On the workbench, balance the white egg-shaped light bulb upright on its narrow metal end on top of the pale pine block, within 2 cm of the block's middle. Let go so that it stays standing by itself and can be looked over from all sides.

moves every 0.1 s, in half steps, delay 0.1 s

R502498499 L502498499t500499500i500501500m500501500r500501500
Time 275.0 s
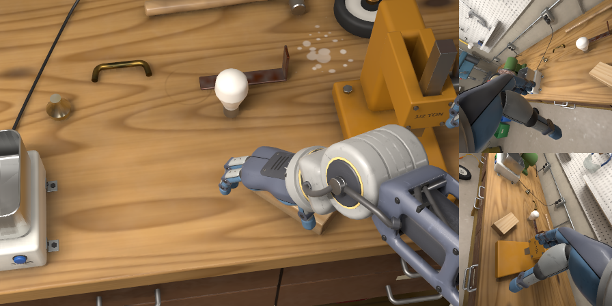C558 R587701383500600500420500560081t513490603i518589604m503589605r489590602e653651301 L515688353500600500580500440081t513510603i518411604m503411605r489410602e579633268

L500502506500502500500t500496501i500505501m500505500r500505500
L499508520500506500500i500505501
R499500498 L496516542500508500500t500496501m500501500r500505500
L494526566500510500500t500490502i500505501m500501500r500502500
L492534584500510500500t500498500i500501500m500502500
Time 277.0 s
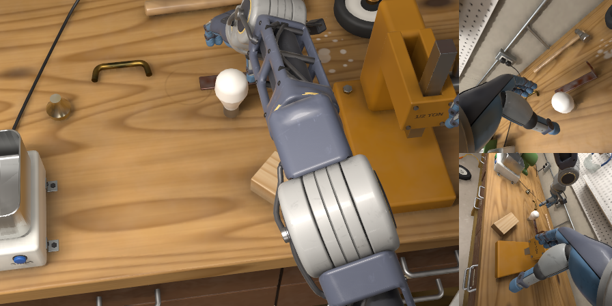C558 R587702383500600500420500560081t513490603i518589604m503589605r489590602e653651301 L505727438501600500545499411075t513505604i518417605m503417605r490416602e527663336

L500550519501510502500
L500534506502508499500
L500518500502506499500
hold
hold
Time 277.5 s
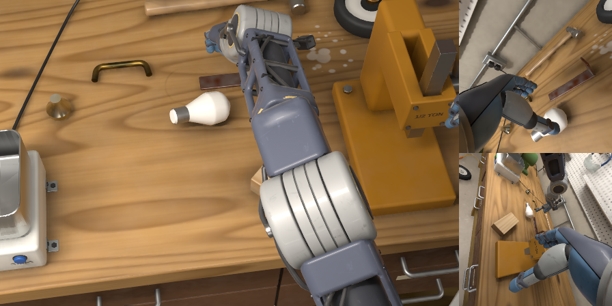C558 R587702383500600500420500560081t513490603i518589604m503589605r489590602e653651301 L505736441500600500539500408075t513504604i518417605m503417605r490416602e525668339

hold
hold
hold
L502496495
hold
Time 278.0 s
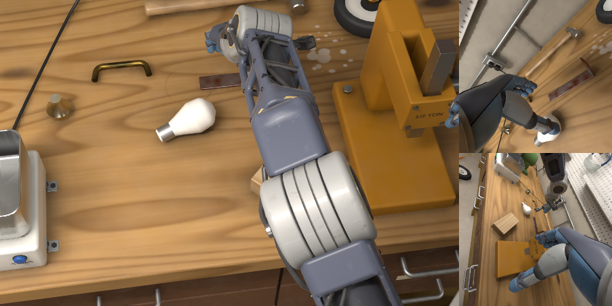C558 R587702383500600500420500560081t513490603i518589604m503589605r489590602e653651301 L505736441500600500539500408075t513504604i518417605m503417605r490416602e525668338

hold
hold
L497500497496498508500
L491502493493498515500
L481510490490500520500
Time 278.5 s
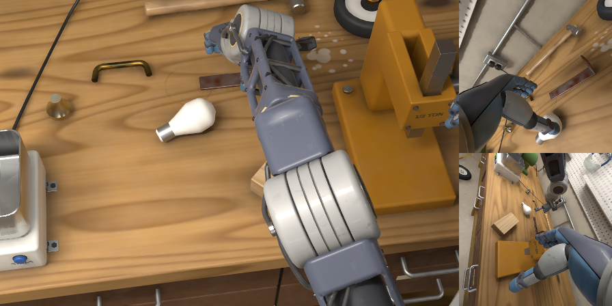C558 R587702383500600500420500560081t513490603i518589604m503589605r489590602e653651301 L504736440495600497540500408075t513504604i518417605m503417605r490416602e527667339

L472520487490498525500
L472530487489498527500
L477536489489498527500
L482536492489498527500
L491530493490498525500
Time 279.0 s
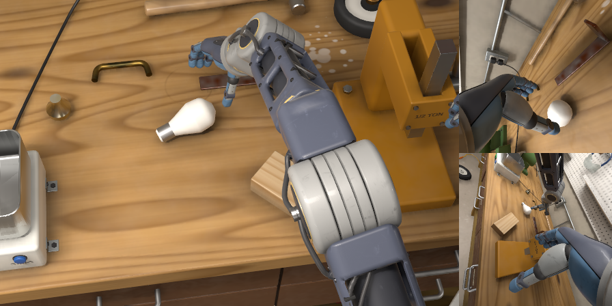C558 R587702383500600500420500560081t513490603i518589604m503589605r489590602e653651301 L496745437472595487542500409075t513504604i518417605m503417605r490416602e534670344

L496520495492498520500
L499514498493500515500e511512513
Le503508508
hold
L501496497
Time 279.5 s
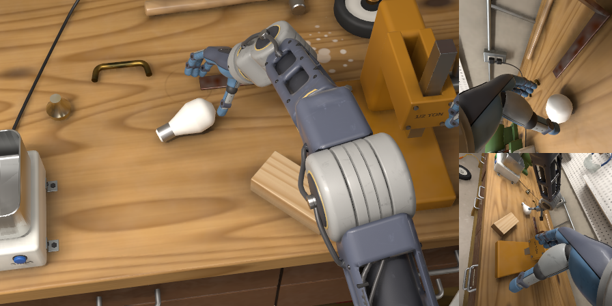C558 R587702383500600500420500560081t513490603i518589604m503589605r489590602e653651301 L495748437461591482542500409075t513504604i518417605m503417605r490416602e537672348

hold
L501500497
L496508495
L492520494
L486536490
L483548487
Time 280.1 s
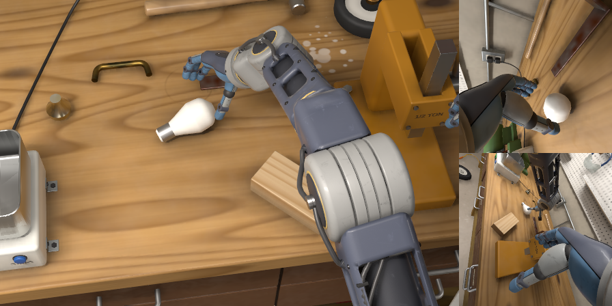C558 R587702383500600500420500560081t513490603i518589604m503589605r489590602e653651301 L493753436462591482542500409075t513504604i518417605m503417605r490416602e536673348

L481546490
L487536492
L489524493
L494514496
hold
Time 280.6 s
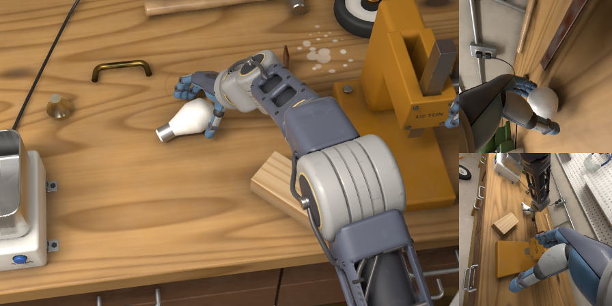C558 R587702383500600500420500560081t513490603i518589604m503589605r489590602e653651301 L490762434462591482542500409075t513504604i518417605m503417605r490416602e535677350

L501500496500498500500
hold
hold
L502498499t500493500i500506500m500506500r500506500
Lt500487500i500512500m500512500r500512500
Lt500487500i500512500m500512500r500512500
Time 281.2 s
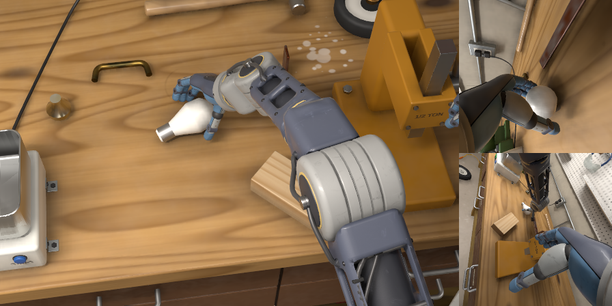C558 R587702383500600500420500560081t513490603i518589604m503589605r489590602e653651301 L489762434462591482543500410069t513501604i518420605m503419605r490419602e535677351

Lt500496500i500501500m500504500r500506500
Lt500494500i500503500m500502500r500506500
Lt500488500i500506500m500503500
Lt501481498i500511499m500506499r500504500
hold
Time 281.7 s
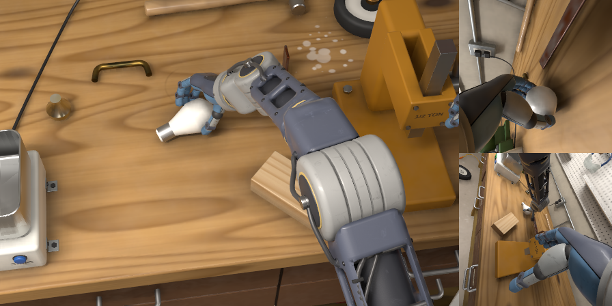C558 R587702383500600500420500560081t513490603i518589604m503589605r489590602e653651301 L490762434462591482543500410052t513491605i518428605m503427605r490431602e535677351

L501496497t501483498i499511499m500508499r500502500
L501490497r500502500
L501482497502500499500
L499468498503500497500
L499456498504500492500
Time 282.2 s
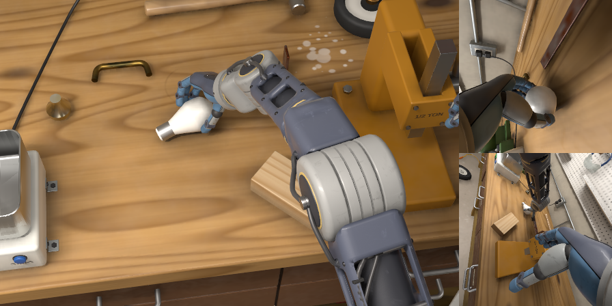C558 R587702383500600500420500560081t513490603i518589604m503589605r489590602e653651301 L490760434462591482543500410050t513491605i517429605m503428605r490433602e535675349

L499442498506500487500
L499434498510500481500
L499426496511500477500
L500424494512500474500
L507426489513500472500
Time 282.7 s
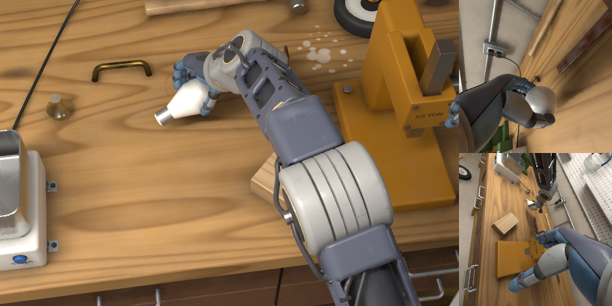C558 R587702383500600500420500560081t513490603i518589604m503589605r489590602e653651301 L489744434477597489543500410050t513491605i517429605m503428605r490433602e527668340

L517430481513502472500
L531446468514500469500
L541462455516500469500
L548480451516500467500
L549492448516500467500t499483497e470474434
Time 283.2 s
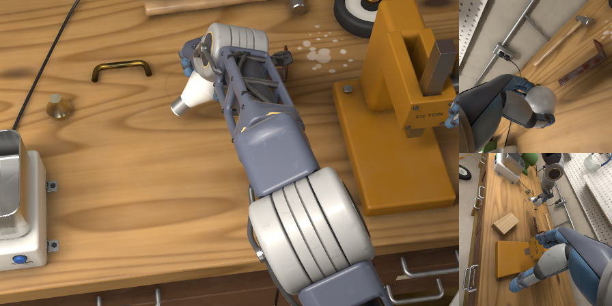C558 R587702383500600500420500560081t513490603i518589604m503589605r489590602e653651301 L497730427504600503543501410050t513491605i517429605m503428605r490433602e520657324

L551498448515500465500
L551500448515500465500
L551500448515500465500r500502500
L551500448516500467500
L551502448516500467500
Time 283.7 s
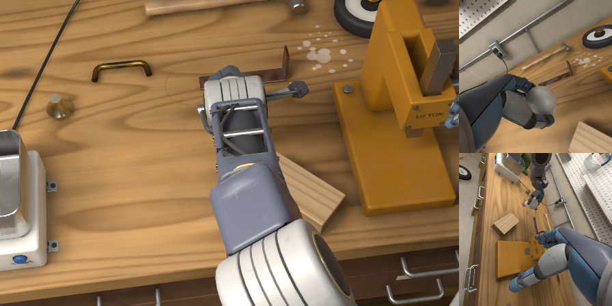C558 R587701383500600500420500560081t513490603i518589604m503589605r489590602e653651301 L512730414535592517543500410050t512491604i517429605m503428605r489433602e511654307

L554502449514502467500
L552502449514502469500
L549506453515500471500
L541514460513500472500t502482498m501507499r500502500
L533522467510500475500
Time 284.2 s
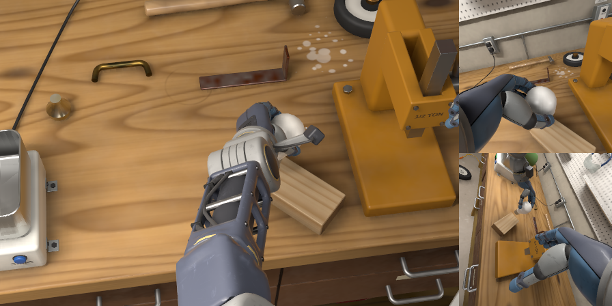C558 R587701383500600500420500560081t513490603i518589604m503589605r489590602e653651301 L526731402558576528543501410050t512491604i517429605m503428605r489434602e499660292

L524526477509500478500
L514526486510500480500
L506520494506500487500
L503514497504502492500
hold
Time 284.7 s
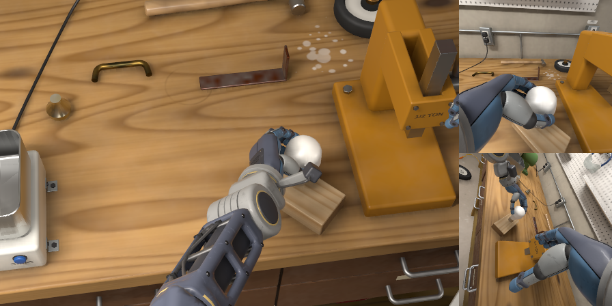C558 R587701383500600500420500560081t513490603i518589604m503589605r489590602e653651301 L530737398570563534543500410050t513491604i517429605m503428605r489434602e488673288

L501502497
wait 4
L502498499
hold
hold
L502506499499500503500
L502512499
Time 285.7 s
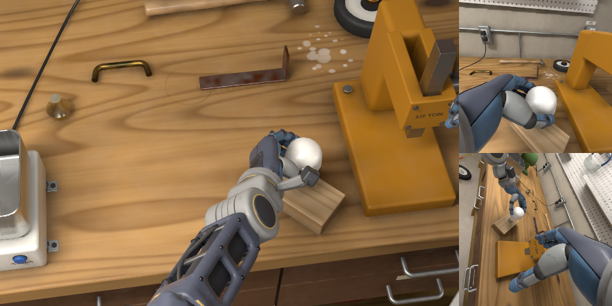C558 R587701383500600500420500560081t513490603i518589604m503589605r489590602e653651301 L530738397571563533542500409050t513491604i517429605m503428605r489434602e488673289

L502512499498500501500
L500512500496500501500t500482498
L500508500
hold
L501500497
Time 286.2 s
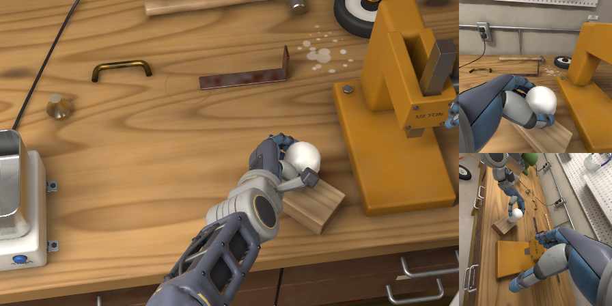C558 R587701383500600500420500560081t513490603i518589604m503589605r489590602e653651301 L530741398570564532542499409050t513491604i518429605m503428605r489434602e488673290

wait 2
Lt500491499i500505500m500503500r500501500
Lt499500500i499500500m499500500r500499500
Lt500502500i500498500m500498500r500498500
Lt500504500i500496500m500496500r500495500
Lt500511500i500490500m501489500r500485500
Lt500513500i500488500m500489500r500485500
Lt500510500i500492500m500493500r500488499
Lt500504500
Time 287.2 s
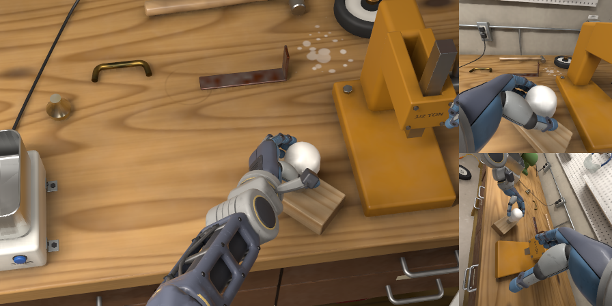C558 R587701383500600500420500560081t513490603i518589604m503589605r489590602e653652301 L530742398570564532542499409075t513504605i518417605m503417605r489419603e488673290

L497494497
L488486491t500499500m500501500
L473472484
L456454478
L452440462
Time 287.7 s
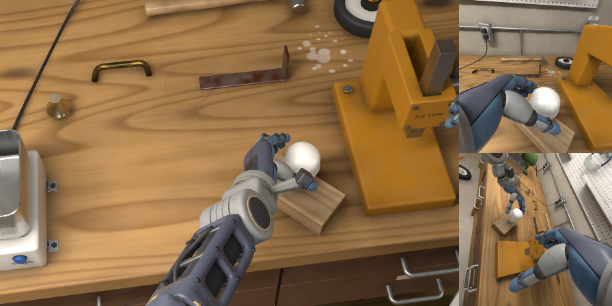C558 R587701383500600500420500560081t513490603i518589604m503589605r489590602e653651301 L526738395570564532542499409076t513505605i518416605m503417605r489416602e487673284

L469430443
L492428431
L511432424
L519442427
L518452438
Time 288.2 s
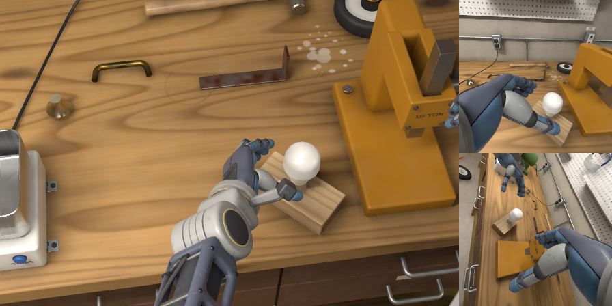C558 R587701383500600500420500560081t513490603i518589604m503589605r489590602e653651301 L521722381570564532543499410076t513505605i518416605m503417605r489416602e492668265

L514462455
L511474471
L507486483
hold
hold
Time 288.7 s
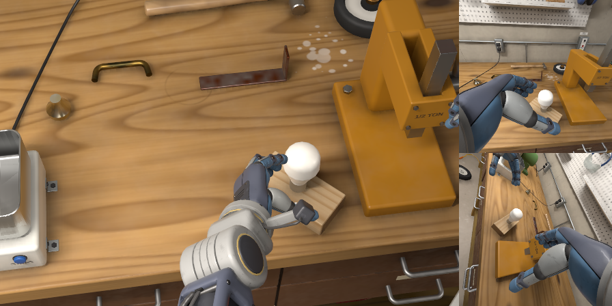C558 R587701383500600500420500560081t513490603i518589604m503589605r489590602e653651301 L524713370570564532543499409076t513505605i518416605m503417605r489416602e498664252

hold
L502498499
hold
hold
hold
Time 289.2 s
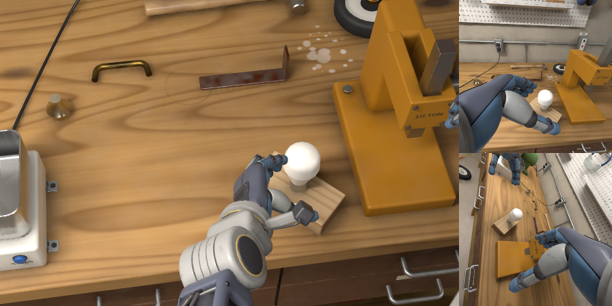C558 R587701383500600500420500560081t513490603i518589604m503589605r489590602e653652301 L524713370570564532542499409076t513505605i518416605m503417605r489416602e497665253

hold
hold
hold
hold
hold
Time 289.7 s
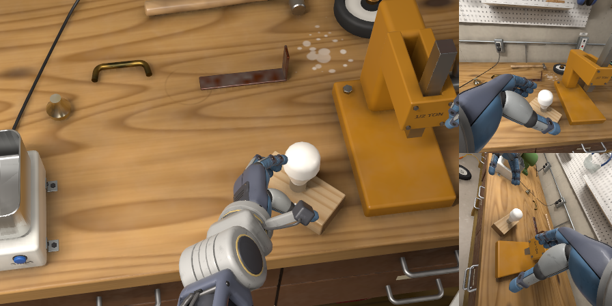C558 R587701383500600500420500560081t513490603i518589604m503589605r489590602e653652301 L524713370570564532542499409076t513505605i518416605m503417605r489416602e497665253

done
